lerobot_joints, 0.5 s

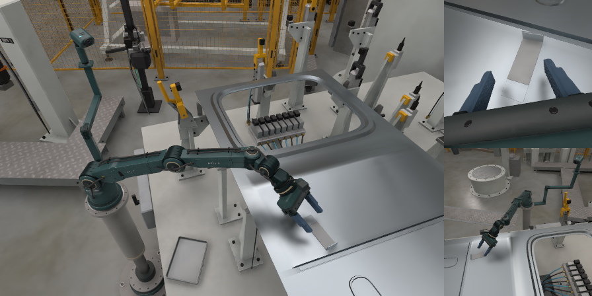R joints 26 64 24 29 39 -1, 675 -444 499, 47 -64 -61, -80 -59 0, 74. Camera 278 -788 1237, 21 69 -69, 95 -30 -1
{"j1.pos": 25.5, "j2.pos": 63.9, "j3.pos": 24.4, "j4.pos": 28.6, "j5.pos": 39.1, "j6.pos": -0.9, "grip.pos": 67}

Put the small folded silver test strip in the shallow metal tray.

{"j1.pos": 25.8, "j2.pos": 66.9, "j3.pos": 23.9, "j4.pos": 28.3, "j5.pos": 36.3, "j6.pos": 0.4, "grip.pos": 67}
